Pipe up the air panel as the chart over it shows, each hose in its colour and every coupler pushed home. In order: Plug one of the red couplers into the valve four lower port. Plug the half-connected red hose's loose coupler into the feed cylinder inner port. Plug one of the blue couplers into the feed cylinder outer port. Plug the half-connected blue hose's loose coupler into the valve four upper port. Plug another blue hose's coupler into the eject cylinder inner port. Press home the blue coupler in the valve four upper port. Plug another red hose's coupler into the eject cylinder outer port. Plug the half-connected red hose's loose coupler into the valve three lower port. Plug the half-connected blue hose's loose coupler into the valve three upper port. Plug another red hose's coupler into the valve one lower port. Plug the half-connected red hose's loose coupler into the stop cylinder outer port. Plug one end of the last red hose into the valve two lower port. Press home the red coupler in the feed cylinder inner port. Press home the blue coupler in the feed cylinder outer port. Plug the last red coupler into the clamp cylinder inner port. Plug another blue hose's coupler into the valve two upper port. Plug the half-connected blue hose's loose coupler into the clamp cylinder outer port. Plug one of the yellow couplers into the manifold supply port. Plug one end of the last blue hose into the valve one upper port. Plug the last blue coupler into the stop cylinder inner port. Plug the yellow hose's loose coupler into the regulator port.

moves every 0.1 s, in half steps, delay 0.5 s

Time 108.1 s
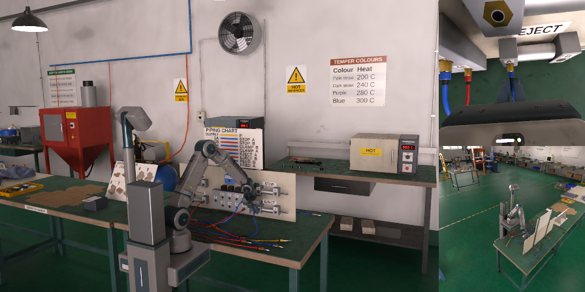C510 R553698774525587543586501449009e483588717

hold
hold
hold
R506498510505500496515
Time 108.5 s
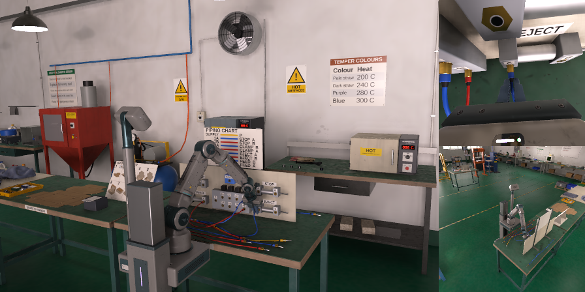C510 R553698775524588542586501449009e482588718

R501498504505500496513
R496498495
R490500485
R494496487
hold
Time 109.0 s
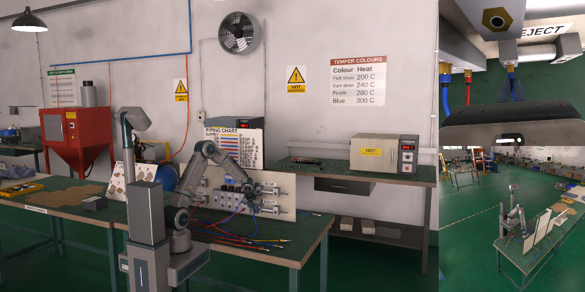C510 R553698775524588542586501449009e482588719

R500500500
hold
R498500501
hold
